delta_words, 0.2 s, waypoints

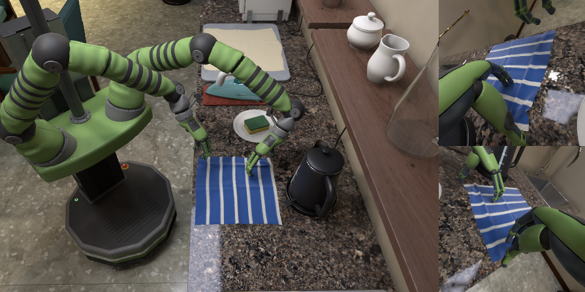R -70 925 777, 0 100 0, 65 0 -76, 31, tips 15 18 147, 23 64 144, 6 64 144. L 171 978 754, -1 100 -1, 75 2 66, 114, tips 15 24 142, 23 -105 143, 6 -104 144. Camera 991, 1 76 65, 100 -1 0

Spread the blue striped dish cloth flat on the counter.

R right 0 tipaway 0 close 1t500500500i500499500m500500500 L up 6 away 1 tipaway 0 close 4t500498500i499500500m500502501
